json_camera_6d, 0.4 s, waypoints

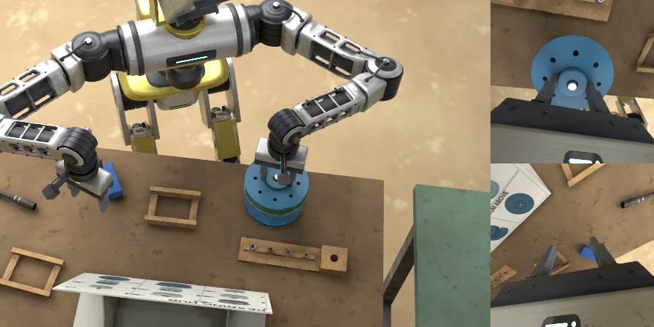R -340 76 1712, -6 53 85, -87 -44 22, 65. L 75 33 1822, -5 53 85, -97 -22 8, 53. Base. Camera 2466, 6 -53 -84
{"right": {"position": [-0.340, 0.076, 1.712], "rotation": [-0.488, 0.725, -0.487, -0.871, -0.441, 0.216], "gripper": 0.065}, "left": {"position": [0.075, 0.033, 1.822], "rotation": [-0.226, 0.819, -0.528, -0.973, -0.219, 0.077], "gripper": 0.053}, "base": [0.000, 0.000, 0.000]}

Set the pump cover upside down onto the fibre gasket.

{"right": {"position": [-0.341, 0.076, 1.712], "rotation": [-0.487, 0.724, -0.488, -0.871, -0.441, 0.216], "gripper": 0.065}, "left": {"position": [0.075, 0.034, 1.824], "rotation": [-0.226, 0.818, -0.528, -0.973, -0.219, 0.078], "gripper": 0.043}, "base": [0.000, 0.000, 0.000]}
